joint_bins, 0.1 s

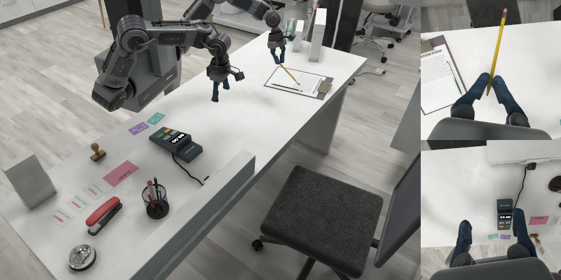R joints 155 -6 46 87 38 -66 9, 368 -18 316, 0 0 -100, 0 -100 0, 72. L joints 152 25 -32 89 -26 -44 -53, 435 424 234, 34 -22 -91, -55 -84 0, 5. Torso joints 480. Base. Camera 820 -869 962, -38 64 -67, 88 48 -4

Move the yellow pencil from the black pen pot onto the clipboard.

128 127 128 127 128 128 128 255 128 128 128 127 128 127 128 0 128 133 144 135
